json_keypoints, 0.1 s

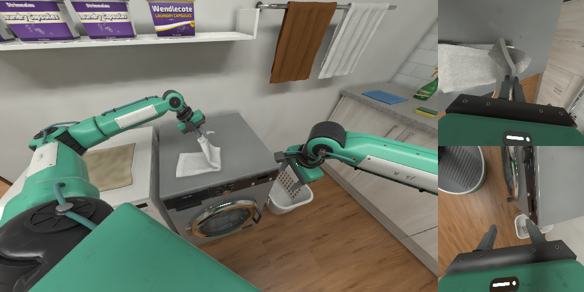R 515 -30 993, 13 13 -98, 70 69 18, 65. L 563 349 1003, 26 -44 -86, 45 -73 51, 7. Head 28 42. Camera 129 41 1426, 65 35 -67, 47 -88 0
{"right": {"points": [500.5, -46.2, 1111.4, 485.7, -59.6, 985.7, 545.3, -0.6, 1001.3]}, "left": {"points": [532.1, 401.4, 1106.2, 569.4, 338.7, 1010.0, 557.2, 358.6, 996.2]}, "head": [0.489, 0.734]}

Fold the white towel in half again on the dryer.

{"right": {"points": [500.2, -46.5, 1111.4, 485.4, -59.8, 985.6, 545.0, -0.7, 1001.3]}, "left": {"points": [565.4, 366.1, 1121.4, 598.8, 307.7, 1021.1, 587.1, 327.5, 1009.1]}}
